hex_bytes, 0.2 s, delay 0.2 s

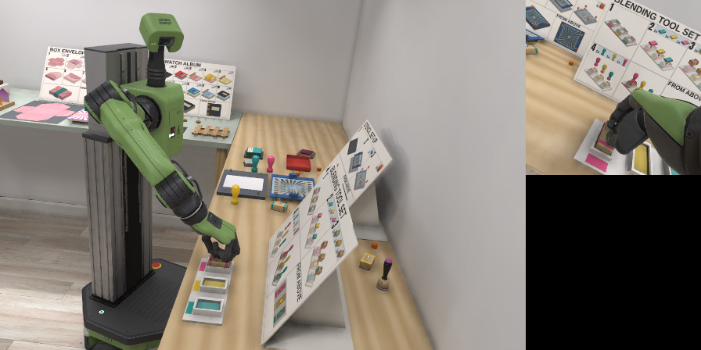R -50 627 956, 1 98 18, 100 0 -5, 6, tips 16 39 121, 22 60 123, 6 59 121, -10 40 62. Base. Camera 675, 4 39 92, 100 -10 0

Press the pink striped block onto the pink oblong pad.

8008057FC8077FD805A4A7F37CF8028008008007FE831812800800800800800800
